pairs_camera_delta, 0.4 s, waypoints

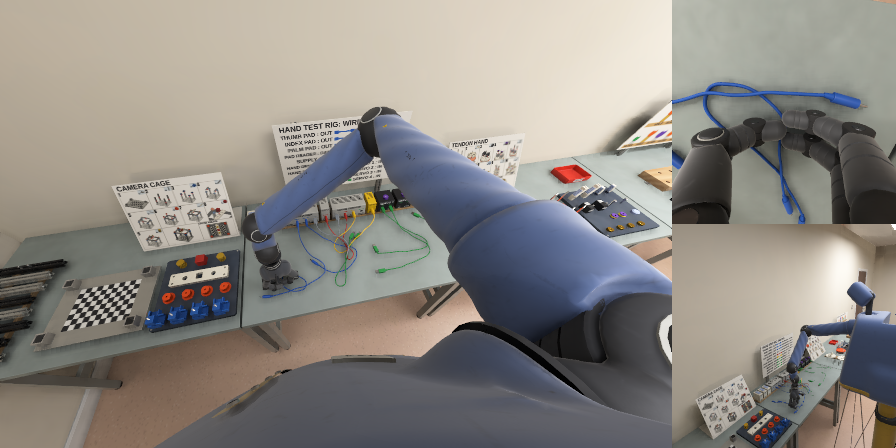R -220 245 920, 0 61 79, -96 21 -17, 0, tips 0 -9 158, 15 7 159, -15 8 160. Base. Head -12 52. Camera 880, 0 -61 -79

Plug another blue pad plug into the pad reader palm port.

position x=+3 y=+3 z=-2 rotation rx=+0.0 ry=+0.1 rz=+0.1 thumb thumb_x=+0 thumb_y=+1 thumb_z=-1 index index_x=+0 index_y=-1 index_z=+0 middle middle_x=+0 middle_y=-1 middle_z=-1 | base forward=+0 left=+0 turn_left=+0.0
